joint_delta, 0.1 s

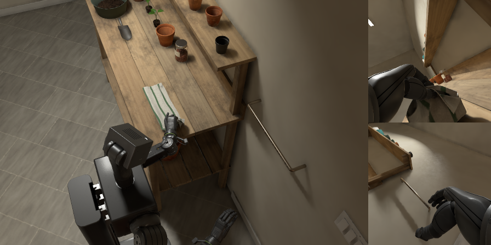R joints -27 37 -6 131 -2 7 18, 418 -161 148, 84 34 -42, 28 39 87, 60, tips 12 3 104, 17 76 105, 3 76 105, -11 76 102, -23 74 92. L joints -15 11 7 121 -66 -68 81, 407 452 100, 41 66 -63, -14 -64 -76, 0, tips 13 -33 106, 19 -43 106, 3 -40 106, -10 -38 102, -23 -75 92. Torso joints 817. Camera 22 -661 1623, 22 56 -80, 93 -36 0

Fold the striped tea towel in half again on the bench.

R500500500500500500500499t500500500i500499500m500499500r500499500l499502499 L520521560543635485417501t501484495i498508497m500505497l500500500
